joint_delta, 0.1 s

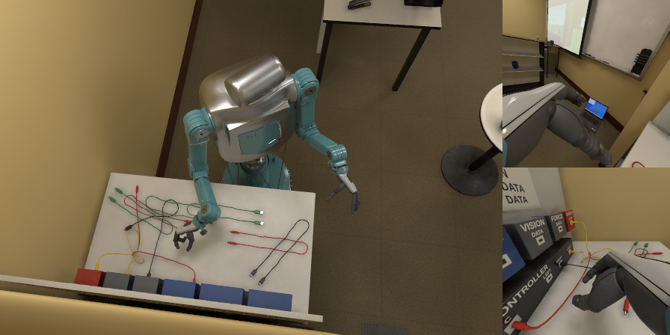R joints 6 12 8 113 -42 -95 123, 410 -500 107, 59 -42 -69, -58 -81 -1, 17, tips 15 24 125, 15 69 126, 7 43 74. L joints 11 -1 4 123 10 -69 57, 529 195 192, 53 -62 -58, -76 -65 0, 96, tips 15 12 123, 21 -106 124, 4 -106 125. Torso joints 381. Base. Camera 842 -276 1781, -37 11 -92, 39 92 -4

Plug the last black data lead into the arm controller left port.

R501500499499498499500501t499499500i499500500m500500500 L501501501498503500500500 B525541500
